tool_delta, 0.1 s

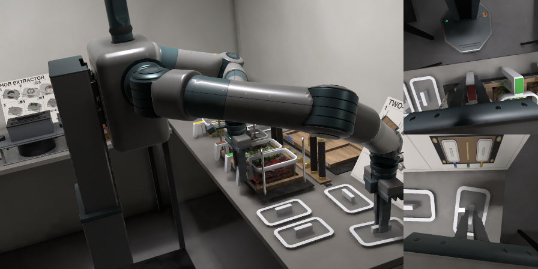R 412 793 1063, -1 100 0, 17 0 -99, 13. L 43 753 1367, 0 100 0, -32 0 95, 22. Base. Camera 820, -5 39 92, 99 12 0

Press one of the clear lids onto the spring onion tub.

R500500503500501500488 L499499507500499500478 B500500500
